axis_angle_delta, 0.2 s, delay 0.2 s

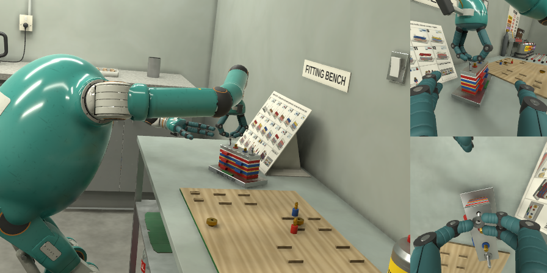R 628 -82 138, 0 0 -100, 100 -7 0, 12, tips 0 -17 130, 12 12 131, -12 13 131. L 556 10 129, 42 -90 -9, -91 -42 0, 126, tips 0 75 145, 12 -74 147, -12 -74 147. Base. Camera -487 -1551 583, 55 80 -24, 84 -54 11

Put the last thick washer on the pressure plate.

right position: 0.2 -0.1 -0.2; gripper: 0.9; thumb: 0.0 0.2 -0.1; index: 0.0 -0.1 0.0; middle: 0.0 -0.2 -0.1
base: 0.0 0.0 0.0
